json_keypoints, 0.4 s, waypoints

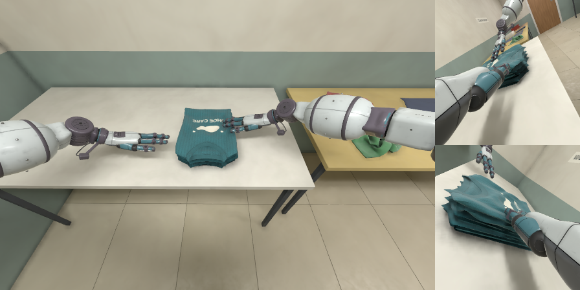R 785 -144 841, 11 17 -98, 37 91 20, 35, tips 73 128 92, 37 177 120, 6 190 126. L 656 340 851, 7 -25 -97, -36 90 -26, 35, tips 72 -128 92, 38 -178 119, 6 -190 126. Base. Head 0 49. Camera 189 0 1450, 66 0 -75, 0 -100 0
{"right": {"points": [771.7, -165.1, 958.3, 774.4, -169.3, 835.2, 794.7, -119.0, 846.5], "thumb": [73.1, 127.7, 91.9], "index": [37.4, 177.4, 119.7], "middle": [6.0, 189.6, 126.1]}, "left": {"points": [647.2, 369.6, 966.6, 645.6, 364.4, 843.5, 665.6, 314.7, 857.9], "thumb": [72.2, -127.7, 91.8], "index": [38.1, -177.6, 119.5], "middle": [6.1, -189.6, 125.9]}, "base": [0.0, 0.0, 0.000], "head": [0.001, 0.851]}

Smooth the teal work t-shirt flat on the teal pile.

{"right": {"points": [771.3, -182.8, 957.7, 774.1, -187.1, 834.7, 794.4, -136.8, 845.9], "thumb": [72.7, 127.9, 92.0], "index": [37.4, 177.3, 119.9], "middle": [6.0, 189.5, 126.2]}, "left": {"points": [647.2, 369.8, 966.9, 645.7, 364.7, 843.8, 665.7, 314.8, 858.2], "index": [37.6, -176.9, 120.0], "middle": [6.2, -189.6, 125.9]}, "head": [-0.001, 0.851]}
